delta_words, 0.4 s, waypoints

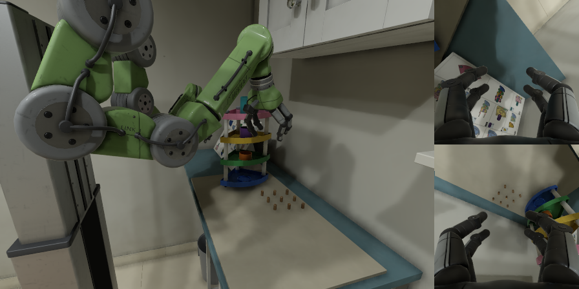R 159 155 636, 27 91 31, -76 0 65, 65, tips 18 -41 146, 18 40 146, -18 41 146, -18 -41 146. L -91 310 1130, 11 98 17, -84 0 55, 66, tips 18 41 147, 18 -41 147, -18 -41 147, -18 41 147. Base. Camera 478, 0 29 96, 100 0 0

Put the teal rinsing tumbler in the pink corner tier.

done
